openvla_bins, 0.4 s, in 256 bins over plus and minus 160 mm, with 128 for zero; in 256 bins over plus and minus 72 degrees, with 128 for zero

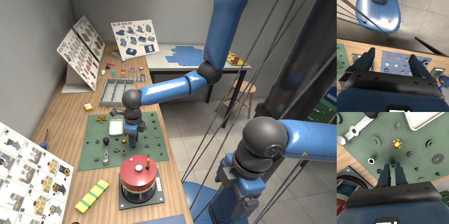R -152 130 802, -10 79 61, 14 -60 79, 17. L 159 221 480, -9 79 61, 21 61 -76, 94. Base. Camera 645, 9 -79 -61

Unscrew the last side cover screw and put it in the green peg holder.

133 116 89 124 158 151 47 128 128 128 128 128 128 255 128 128 128
